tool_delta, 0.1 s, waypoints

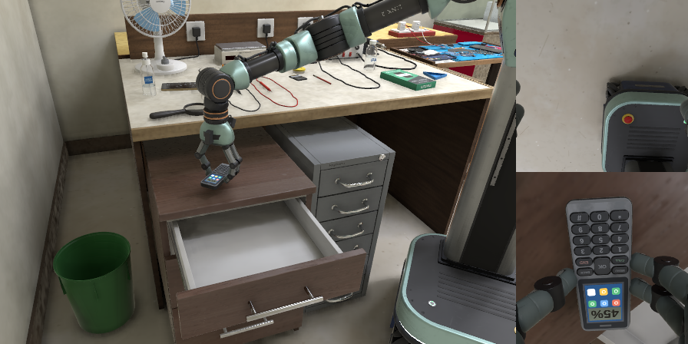R -96 505 888, 0 100 0, 91 0 -41, 41, tips 0 -29 145, 12 30 146, -12 30 146. L 726 488 406, 0 100 0, -90 0 43, 126, tips 0 75 145, 12 -74 147, -12 -74 147. Camera 660, 1 49 87, 100 -2 0

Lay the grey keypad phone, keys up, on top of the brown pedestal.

R505492500500500503486t500521493i500483496m500483496 L500500500500500500500
